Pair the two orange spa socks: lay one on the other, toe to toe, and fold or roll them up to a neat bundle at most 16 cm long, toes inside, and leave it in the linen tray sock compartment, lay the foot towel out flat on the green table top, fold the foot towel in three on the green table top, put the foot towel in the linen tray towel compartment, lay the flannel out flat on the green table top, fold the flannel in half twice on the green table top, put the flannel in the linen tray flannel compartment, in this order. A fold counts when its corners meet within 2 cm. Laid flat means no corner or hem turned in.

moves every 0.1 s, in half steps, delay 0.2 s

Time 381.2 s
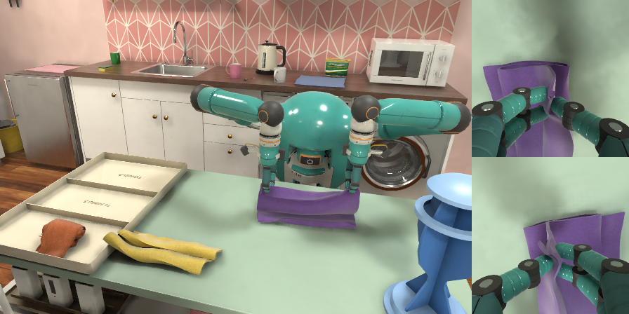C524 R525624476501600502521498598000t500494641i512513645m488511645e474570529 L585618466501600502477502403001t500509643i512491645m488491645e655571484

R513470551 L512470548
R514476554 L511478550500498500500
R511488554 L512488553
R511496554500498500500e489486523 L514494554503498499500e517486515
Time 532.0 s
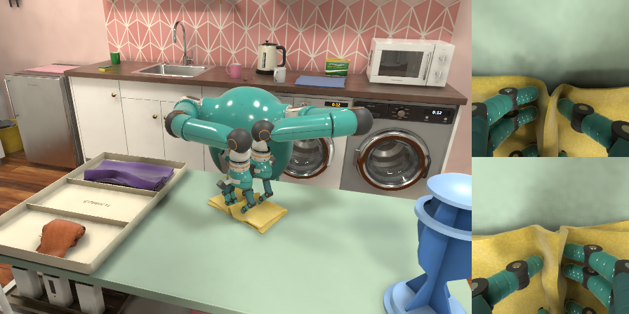C524 R504645478501600507429496571015t500487639i512519642m488519643e452593528 L518645492494600498570503429014t500513639i512482643m488482643e595582503

R506504492502500501500t500485506i500510504m500509503 L507504495t500515505i500490503m500491503
R505504494t500488504i500507503m500506502 L507504495t500511505i500493503m500493503
R503506495t500491504i500505503m500505502 L507506495t500509504i500494503m500494502
R503508495501500503500t500497502i500500501m500499501 L507506495502500501500t500503502i500500501m500500501
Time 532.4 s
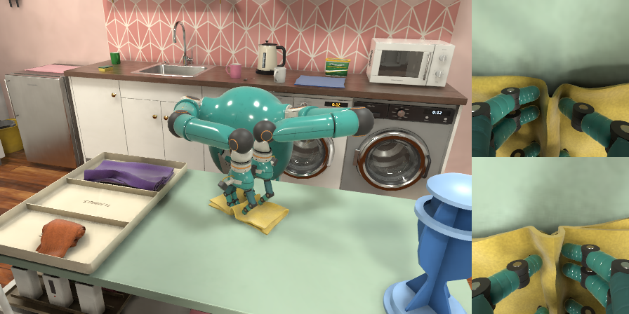C524 R505645477501600507429496571022t500481643i512520645m488521645e455593528 L519645491493600499570504429022t500519643i512480645m488480645e596582504

R505508494t500505499i500496499m500496499 L507508495t500496499i500505499m500505499
R505510494t500514496i500489497m500488497 L508510493t500487496i500511497m500512497
R505510494502500501500t500521491i500482494m500482494 L508508493503500499500t500479492i500518494m500519494
R505508494504500502500t500521491i500482494m500482494 L505506494504500502500t500479491i500518494m500518493
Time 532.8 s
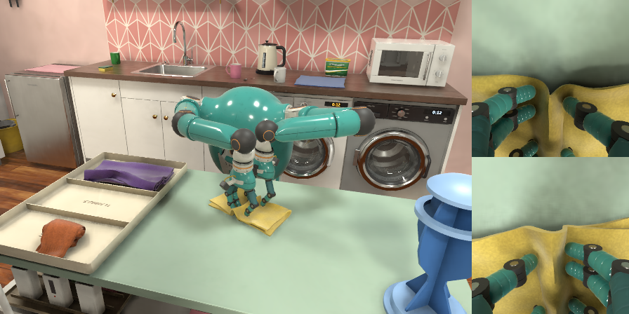C524 R506645476500600508430495571027t500479644i512523646m488523646e458593528 L519645491492600499570505429027t500521644i512477646m488477647e597582504

R505506494t500517492i500485495m500485494 L507506495504500502500t500483492i500515495m500516494
R505504494501498503500m500485495 L507504495t500485493i500514495m500515495
R505504494i500486496 L507504495t500485493i500515495
R505504494498500499500i500486495 L507504495
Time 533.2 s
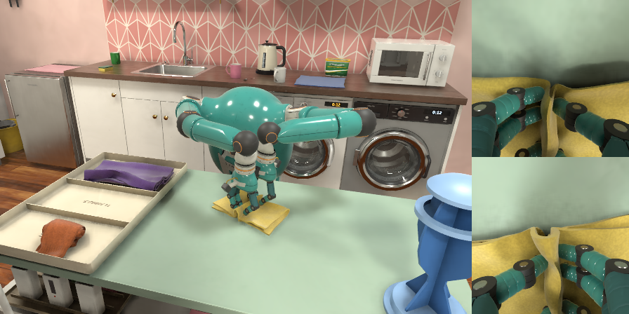C524 R507645475499600509430493571007t500490641i512513643m488515644e462593528 L521645489491600501570507429006t500510641i512486644m488487644e599583504

R505506494500500500500t500516492i500486495m500484494 L507504495t500484492i500515494m500515494
Rt500517492i500486495 L508506493t500483492i500516494m500516494
R504506495 L507506495502500501500
R502506496
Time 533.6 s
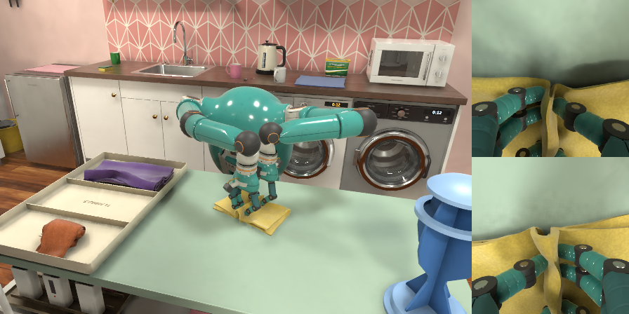C524 R508645474498600509429492570006t500490642i512512644m488514644e465593529 L521645489491600501570507429005t500510642i512487645m488488644e599583505

Rt500517491i500485494m500483494 Lt500483491i500517493m500517493
hold
Ri500484494
Rt500518491
Rm500483493
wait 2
R502502496 L503502499
R502500496 L503500499
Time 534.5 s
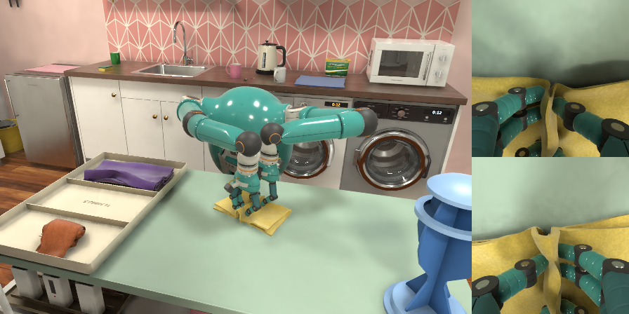C524 R509645474498600509429492570006t500490642i512512645m488514645e467593529 L522645488490600502570508429005t500509642i512487645m488488645e600583505

R502496496 L503496499
R501490498 L501490498
R499486497t500519490 L501486498
R499482497m500483493 L500482500t500482491
